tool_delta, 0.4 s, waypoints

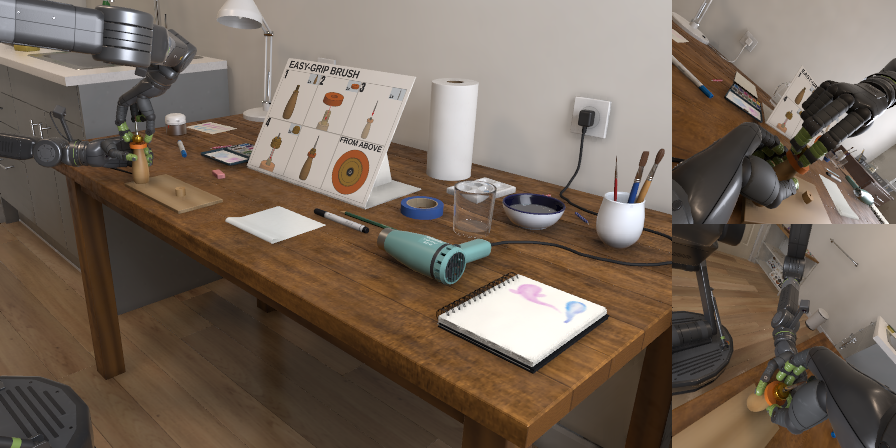R -454 357 1426, -2 100 -1, -95 -1 32, 34, tips 15 23 124, 24 72 126, 6 71 125, -10 41 66, -21 39 60. L -455 402 1429, 80 9 -59, -59 6 -80, 20, tips 16 -26 124, 21 -60 126, 4 -62 125, -12 -65 121, -28 -61 109. Base. Camera 476, 0 37 93, 100 0 0

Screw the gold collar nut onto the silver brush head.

R499502499500500481501t500501500r500500499l500500500 L499500499500500500485t501472490i499515494m501510496r500502499l500500500
